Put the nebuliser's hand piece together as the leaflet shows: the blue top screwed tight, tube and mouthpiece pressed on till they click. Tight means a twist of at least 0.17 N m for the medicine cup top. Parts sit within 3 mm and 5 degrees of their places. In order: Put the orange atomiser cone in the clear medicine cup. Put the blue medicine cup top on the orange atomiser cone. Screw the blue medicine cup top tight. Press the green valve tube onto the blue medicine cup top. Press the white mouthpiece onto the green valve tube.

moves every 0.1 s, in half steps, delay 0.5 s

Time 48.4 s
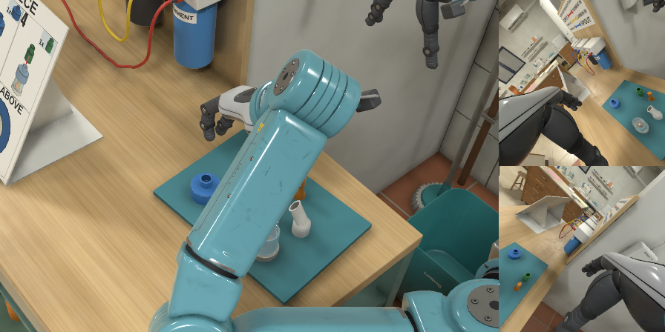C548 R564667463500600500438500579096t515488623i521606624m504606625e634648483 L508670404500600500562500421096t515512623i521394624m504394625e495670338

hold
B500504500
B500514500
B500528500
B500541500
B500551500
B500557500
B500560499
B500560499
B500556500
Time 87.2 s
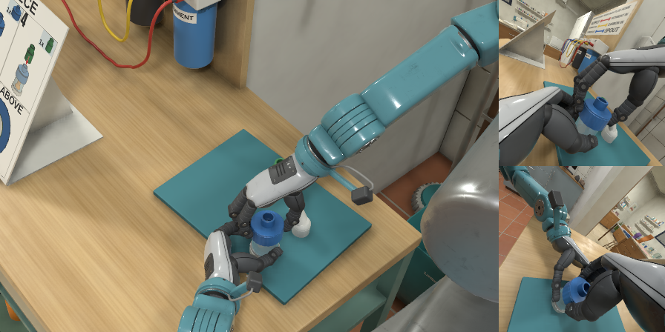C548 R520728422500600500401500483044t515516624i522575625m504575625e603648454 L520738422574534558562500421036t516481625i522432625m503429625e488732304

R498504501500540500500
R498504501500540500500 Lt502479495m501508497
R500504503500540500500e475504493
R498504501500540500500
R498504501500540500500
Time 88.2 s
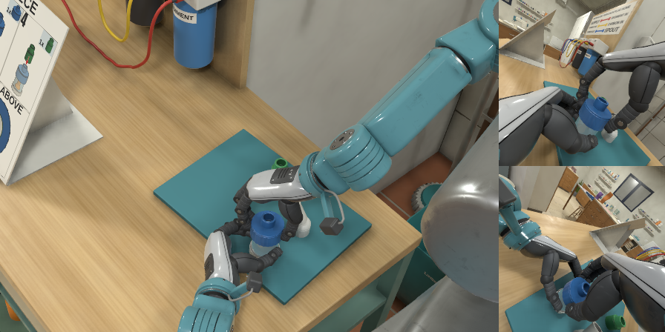C548 R520728422500600500409500543043t515516624i521574625m504574625e597654454 L520738422574535558561500421035t516481624i522432625m504429625e488732304

R500504500500510500500
hold
Rt503521496
hold
R500504500499508498500
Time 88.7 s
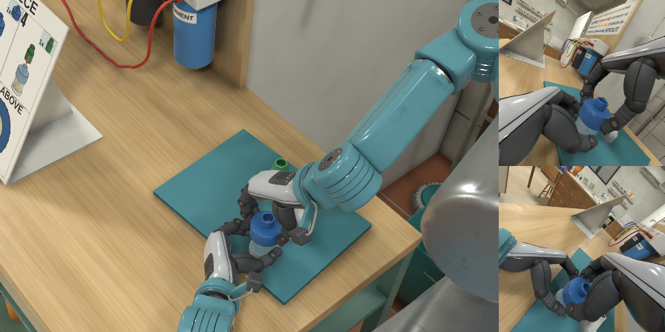C548 R520729422500600501430499571043t514516624i521574625m504574625e589655451 L520738422574535558561500421035t516481624i522432625m504429625e488732304

R498504501499524498500
R498504501500536500500 Lt503479496i499513496
R500504500500540500500
R500504500500540500500
R498504501500540500500
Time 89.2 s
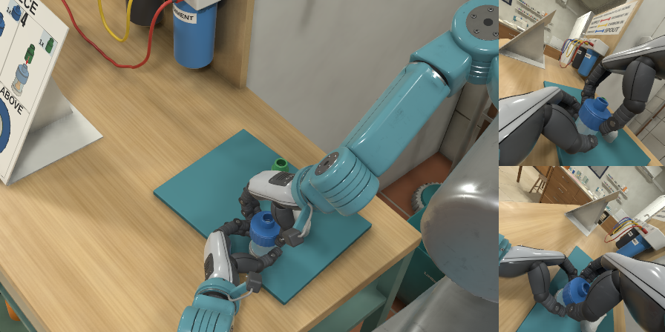C548 R520729422499600501433499574043t515516624i521574625m504574625e588656450 L520738422574535558561500421035t515481624i522432625m504429625e488732304

R497504500499540498500
R498504501500540497500
R500504500502540499500t504521496
R500504500500540500500
R500504500500540500500
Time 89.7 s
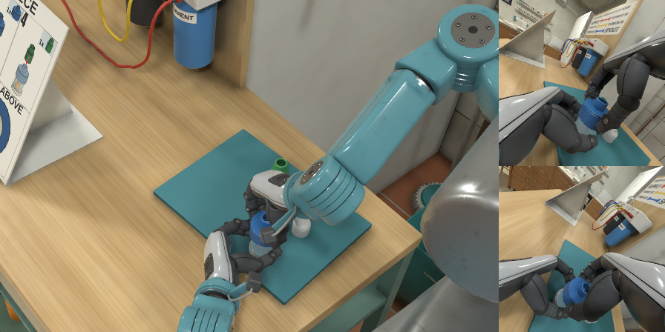C548 R520729422499600500457500591043t515516624i521574625m504574625e582657447 L520738422574535558561500421035t516481624i522432625m504429625e488732304

R500506500500540500500e474508480
R499506498500540500500e475490477
R497504500500540500500e476484476
R499504498499530498500e484486482
R500504500499516498500
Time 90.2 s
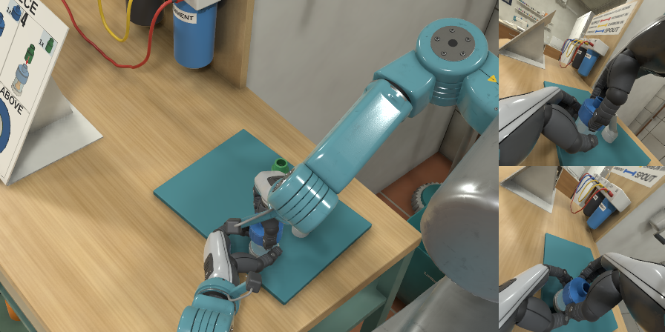C548 R520729423500600500492500600043t515516624i521574625m504574625e575660442 L520738422574535558561500421035t516481625i522431625m504429625e487732304

hold
hold
hold
R497504500498514501500e496518498
R498504501498528501500e493536498
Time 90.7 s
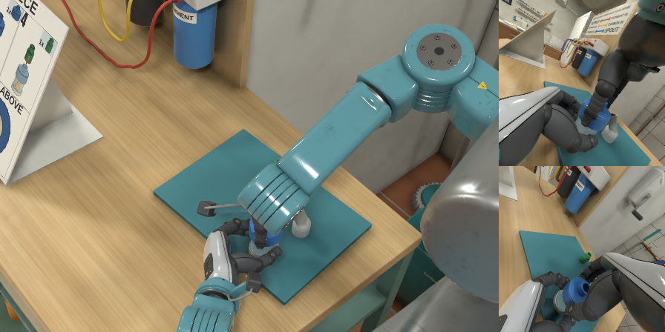C548 R520729423500600501526499597043t515516624i521574625m504574625e569658437 L520738422574534558561500421035t516480625i522431625m504429625e487731304

R500506500500534500500e490544495
R499506498500536500500m500493499e491542492
R499506498500536500500
R500506500498536501500
R500506500498536501500
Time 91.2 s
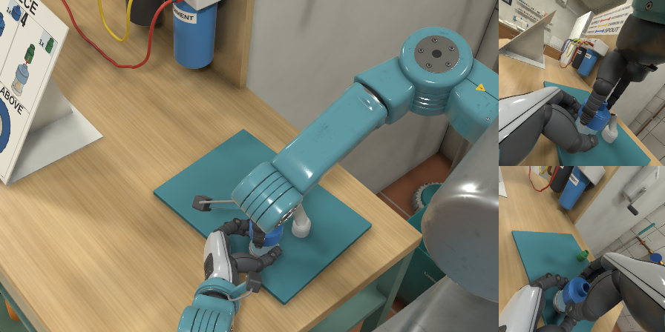C548 R520729423500600500534500594043t515516624i521574625m504574625e569659437 L520738422574535558561500421035t516480625i522431625m504429625e487731304

R498504501500534500500e489500488
R497504500499522498500
hold
R498504501498502501500
hold
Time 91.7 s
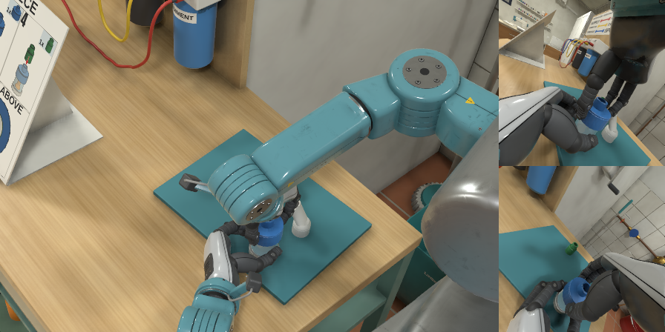C548 R520729423500600501562500578043t515516624i521574625m504574625e567667435 L520738422574535558561500421035t516480625i522431625m504429625e487731304

hold
R497504500500514500500e496498495
R498504501500528500500
R498504501498536501500e492496491
R498504501498536501500
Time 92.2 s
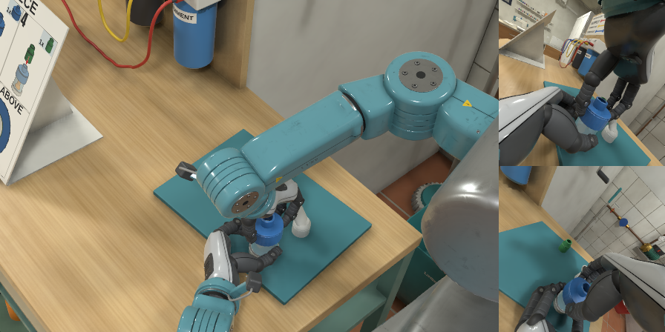C548 R521729423500600500572500569043t515516624i521574625m504574625e565667433 L520738422574535558561500421035t516480625i522431625m504429625e488731304

R498504501498536501500
R499504498498536501500e493500492
R500504500500536500500
R498504501500534500500
R498504501498522501500
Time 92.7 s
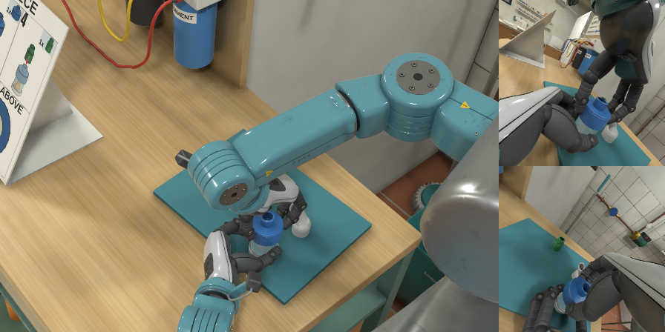C548 R521729423500600500584500554043t515516624i521574625m504574625e564667432 L520738422574535558561500421035t517480625i522431625m504429625e487732304

hold
hold
hold
hold
R498500501
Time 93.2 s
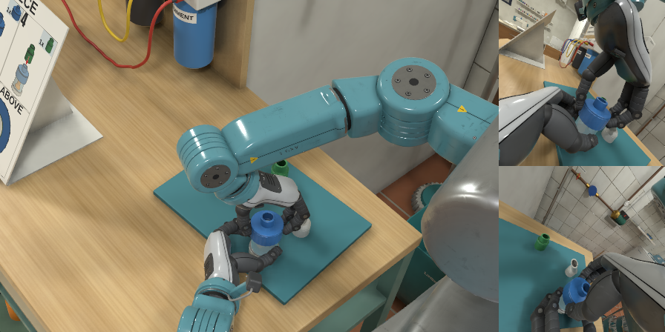C548 R521729423501600500597499526043t515516624i521574625m504574625e563668430 L520738422574535558561500421035t516480625i522431625m504428625e488731304

hold
R497498500
hold
R499498498
hold
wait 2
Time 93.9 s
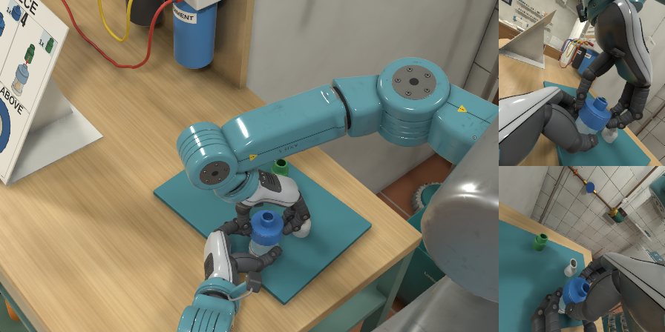C548 R521729423501600500597499525043t516516624i521574625m504574625e563668430 L520738422574535558561500421035t517480625i522431625m504429625e488731304

Rt502529493i499482496m501490498 Lt502472493i499519494m500510497
R498500501t502531492i499481496m501489498 Lt502471492i499520494m500511497
Lt502470492
R500502500501504502500m500489497 Li499520493
R500502500501516502500e500494500
R500502500500528500500
R498502501500530500500
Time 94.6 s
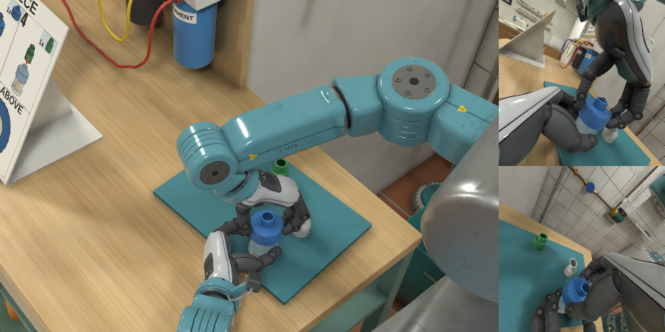C548 R521728423500600500597500525043t516516624i521574625m504574625e563668430 L520738422574535558561500421035t517480625i522431625m504429625e487731304

R500502500500524500500
R500500500500520503500
R501500502500518503500
R501500502500512500500
hold
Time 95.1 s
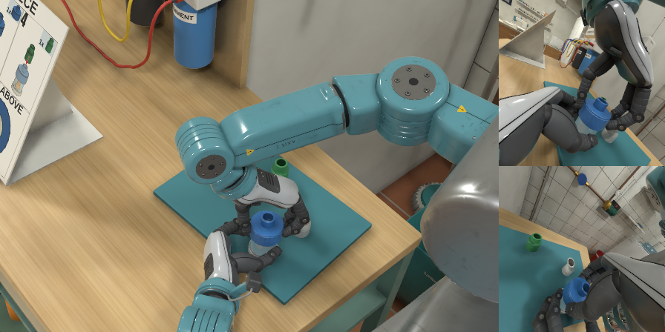C548 R521729423501600500600499509042t515517624i521574625m504574626e562668430 L520738422574535558561500421035t516480625i522431625m505429625e488732304

hold
hold
hold
hold
hold
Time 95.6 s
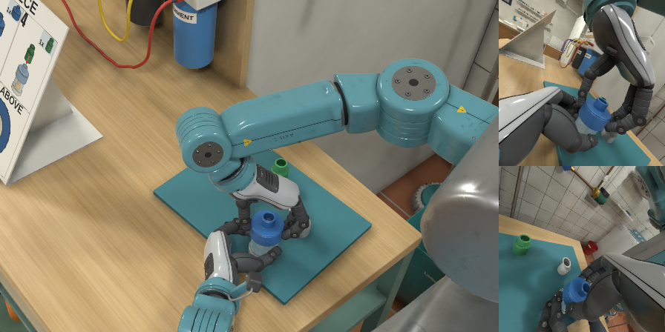C548 R521729423501600500600499497043t515517624i521574625m504574626e563668430 L520738422574535558561500421035t516480625i522432625m505429625e488732304

hold
Rt502525495i500484497m501491498
Rt500510499i500494499m500496499
Rt500499500i500501500m500501500
Rt500499500 Lt504470491i498520493
Rt500499500i500502500m500502500
Rt500499500i500502500m500502500
Rt501497500i500505500m500505500
Rt501492500i500510500m500510500
hold
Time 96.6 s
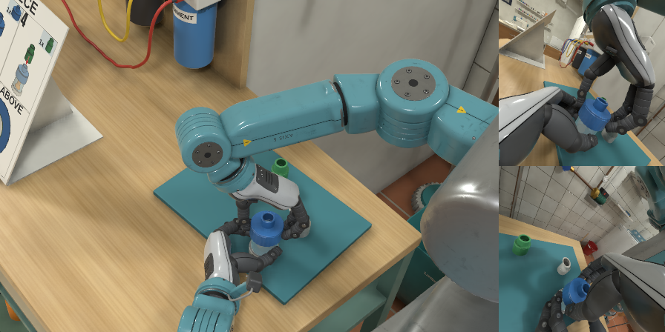C548 R521729423501600500600499497046t515514625i521575626m504575626e563668431 L520738422574535558562500421035t516480625i522432625m505429625e488732304

Rt500496500
hold
Lt501470491
Rm501500500
R499498498
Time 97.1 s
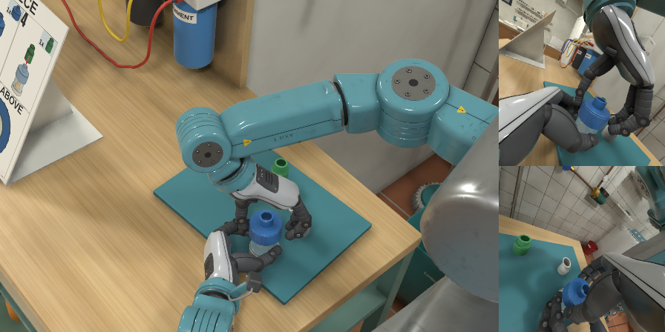C548 R521729423500600500600500497060t515509625i521583626m503583626e563668431 L520738422574534558562500421034t518480625i521431625m504429625e488732304

hold
R497498497t500499499
R497500497500498500500
R499500498500484500500 Lt500470491
R498500501500466500500
R500500500500450500500t500500501
R500500500500440500500
R501500502500434500500e509492511
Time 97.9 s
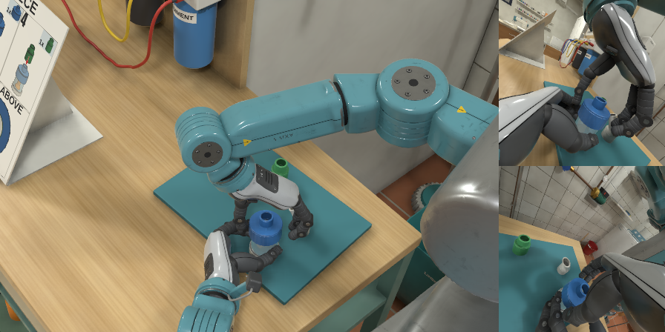C548 R521728422500600500600500497064t515507624i521586626m504586626e562668430 L520738422574534558562500421034t518480625i521431625m504429625e488732304

R501500502500430500500
R500500500500424500500e517498520 L500502500
R499500498500418500500
R500500500500414500500e524500527
R500500500500412500500e533502535
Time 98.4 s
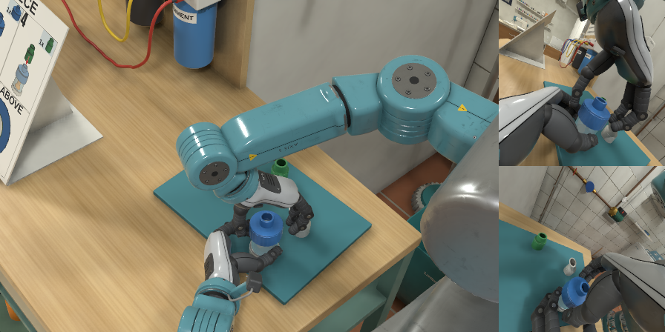C548 R521728422500600500595500530065t515507624i521586626m504586626e562666430 L520738422574534558562500421034t517480625i521431625m504429625e488732304

R500502500500410500500
R500500500500410500500
R500500500500408500500
R500500500500408500500
R501500502500408500500
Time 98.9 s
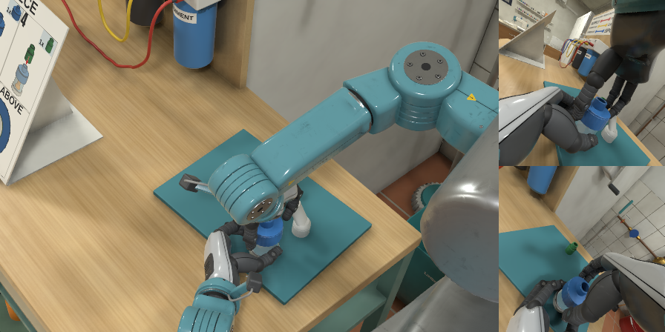C548 R521728422500600500553500585064t515507625i521586626m504586626e567664436 L520738422574534558561500421034t516480625i521431625m504429625e488732304

R501500502499410498500
R501500502499414498500
R500500500500416500500
R500500500498420501500
R500500503497424500500
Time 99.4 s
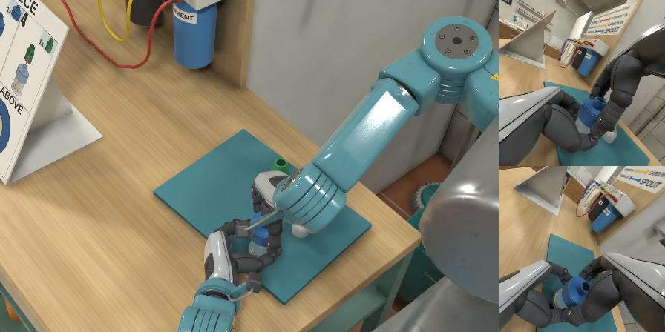C548 R520728422500600501472499596064t515507625i521586626m504586626e579659445 L520738422574534558562500421034t516480625i521431625m504429625e488732304

R500500503499430498500
R498500501500436500500 Lt500470491
R498502501498444501500e520482501
R498500501498454501500
R497500500500470500500
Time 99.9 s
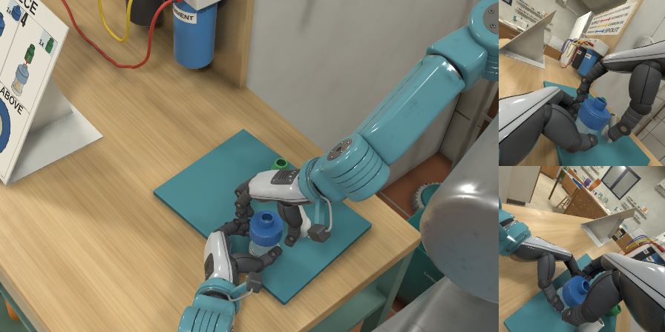C548 R521728422500600501412500548064t515507625i521586626m504586626e596656454 L520738422574534558562500421034t516480625i521431625m504429625e488732304

R497500497m500501500
hold
hold
Rm500502500
hold
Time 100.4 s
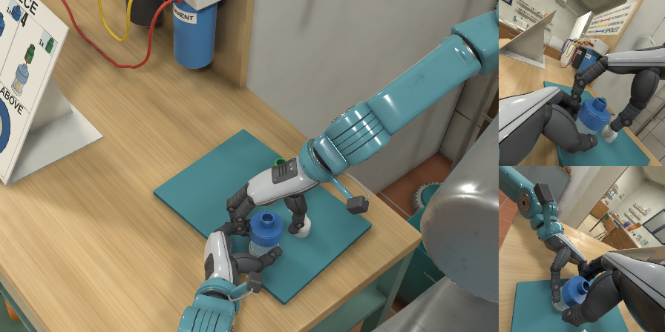C548 R520728422500600500400500495064t515507625i521586626m504585625e604652456 L520738422574534558562500421034t515480625i521432625m504429625e488732304

hold
Rt500503500i500496500m500495500
hold
Rt500503500i500495500m500495500
Rt500503500i500495500m500495500
Rt500503500i500495500m500495500
Rt500503500i500495500m500495500
Rt500504500i500495500m500495500
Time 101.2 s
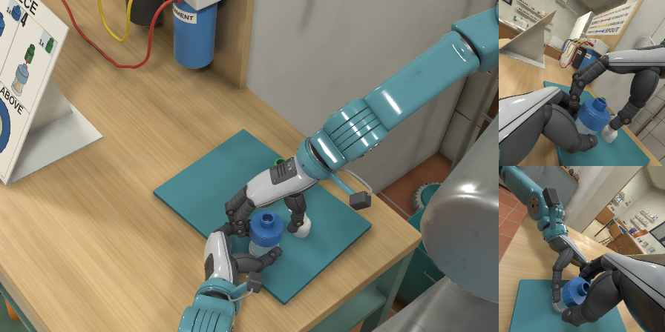C548 R520728422500600501401500490063t515507625i521586626m504585625e604651455 L520738422574534558562500421034t515480625i521432625m504429625e488732304

Rt500504500i500495500m500495500
Rt500504500i501500500m499500500
Rt500504499i500497499m500499499
Rt500513498i500491498m500495498
Rt501521496i499485497m500491498
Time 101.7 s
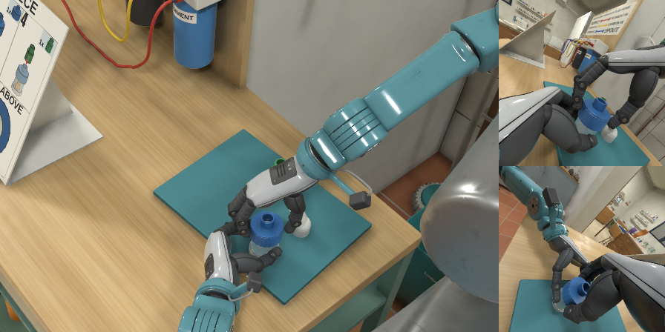C548 R520728421500600501401500490050t515512625i521578626m504577625e604651455 L520738422574534558562500421034t515480625i521432625m504429625e488732304

Rt501523496i499484497m500491498
Rt501524495i499483497m500490498
R500500500
hold
hold
R500500500500516500500
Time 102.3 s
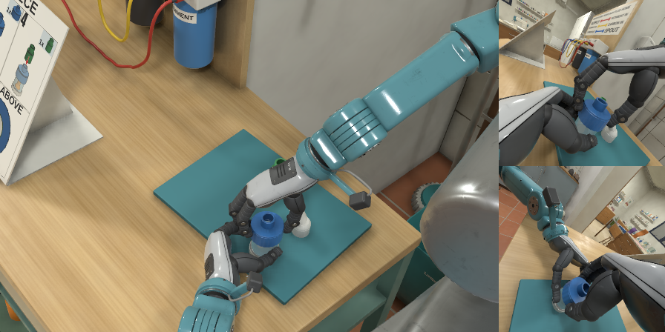C548 R520728421500600501401500490043t516516624i521574625m504574625e604652455 L520738422574534558562500421034t515480625i521432625m504429625e488732304

R500500500500532500500
R500502500500540500500
R498502501500540500500
R500502503500540500500 Lt503470491m499510497
R500502503500540500500
R500500500500540500500
R500500500500540500500
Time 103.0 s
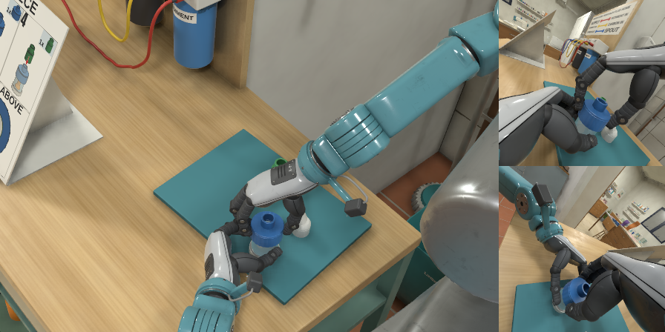C548 R520728421500600501400500508043t515516624i521574626m503574625e603654456 L520738422574534558561500421034t515480625i521432625m504429625e488732304

R500502500500540500500
R500502500500538500500e468498488
R500502500500524500500
hold
hold
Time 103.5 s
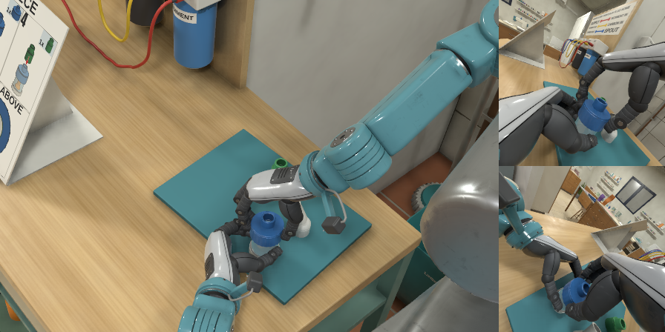C548 R520728422500600500408500540043t515516624i521574626m503574626e599656455 L520738422574534558561500421035t515480625i520432625m503429625e488732304

R500500500500516500500
R500500500500534500500
R499500498500540500500
R498500501500540500500
R498500501500540500500
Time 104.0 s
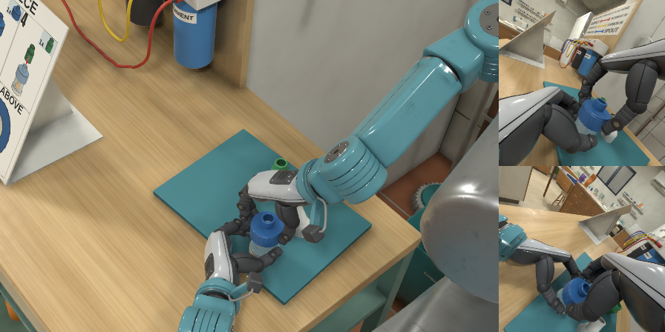C548 R520728422500600500419500559043t515516624i521574626m503574625e594657453 L520738422574534558561501421035t515480625i520432625m503429625e488732304

R498500501502540499500
R500500500502540499500
R500500500500540500500t503524495m501490497
R500500500500540500500
R500500500500538500500
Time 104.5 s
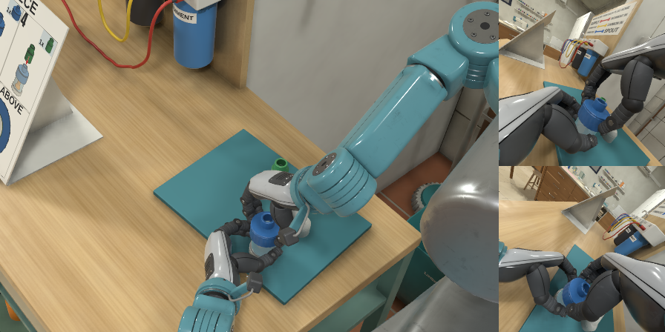C548 R520728422500600500440500580043t514516624i521574626m503574625e587658450 L520738422574534558561501421034t515480625i520432625m503429625e488732304

R500500500500524500500
hold
hold
R500500500500516500500
R500500500500532500500
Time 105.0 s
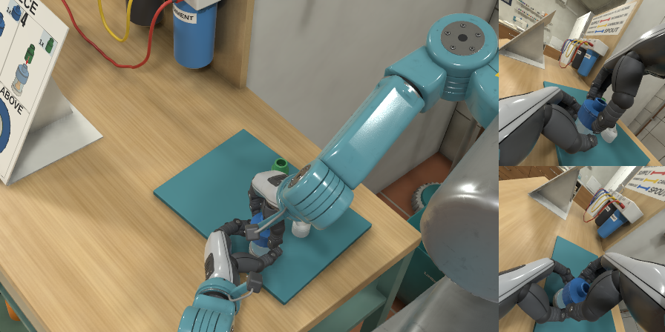C548 R520728422500600500472500596043t515516624i521574626m504574625e579660446 L520738422574534558561501421034t515480625i520432625m503429625e488732304

R500500500500540500500e476504481
R500500500500540500500e475488477
R500500500500540500500e473484476
R498500501500536500500e476478476
R498500501500522500500
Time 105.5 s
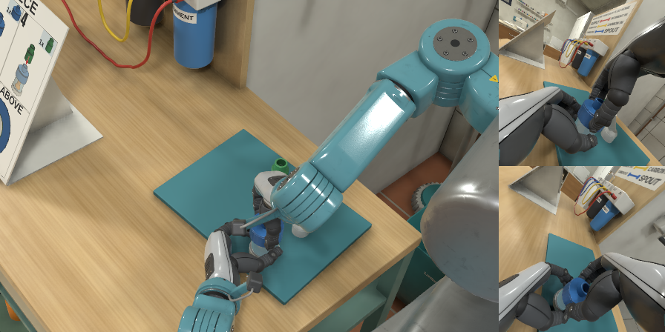C548 R520729422500600500487500599043t515516624i521574626m504573625e577661444 L520738422574534558561501421035t515480625i520432625m503429625e488732304

hold
R500502500500502500500
hold
R500500500
R500500500500508500500
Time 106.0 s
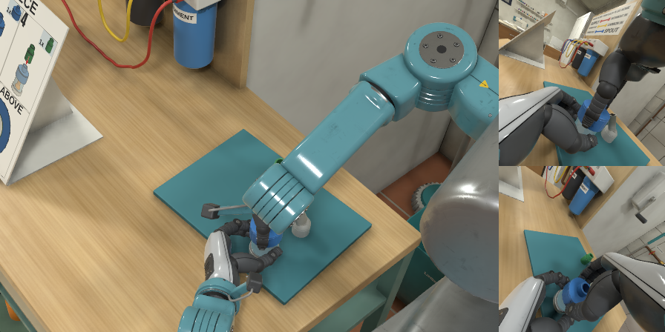C548 R520728423500600500522500598043t515516624i521574626m504573625e570658438 L520738422574534558561500421034t516480625i520432625m503429625e488732304

R501500502500524500500
R500502500500536500500e489532494
R498502501500540500500e490552495
R498502501500540500500e492548494
R498502501500540500500
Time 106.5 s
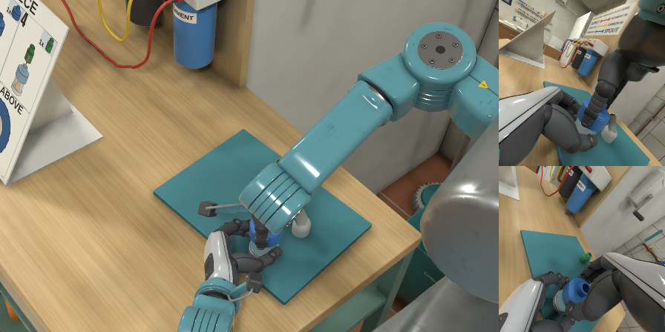C548 R520729423500600500523500597043t515516624i521574626m504573625e570658438 L520738422574534558561501421034t516480625i520432625m503429625e488732304

R500500500501532502500
hold
R498502501500504500500
Rt504524495i499484496
hold
